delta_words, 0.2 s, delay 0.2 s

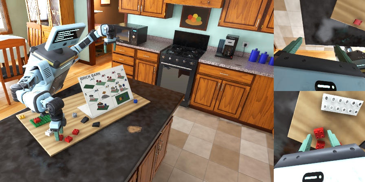R -400 787 874, -1 100 0, -2 0 100, 54. L -222 538 1823, 0 100 0, -62 0 -78, 110. Base. Camera 831, 3 47 88, 100 -7 0

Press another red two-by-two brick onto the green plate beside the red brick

R down 11 away 1 tipaway 0 L right 0 B500500500
